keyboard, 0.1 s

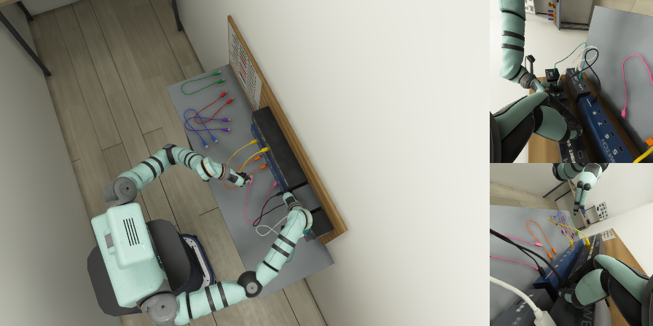R 220 1484 389, 28 94 19, -45 -5 89, 0, tips 16 30 104, 14 48 105, 6 38 52. L 33 1465 490, 50 70 51, -72 0 69, 0, tips 13 -32 105, 13 -47 106, 6 -36 63. Base. Camera 2576, 2 94 35, 100 -2 0

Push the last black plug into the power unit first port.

R> d3 w1 x1
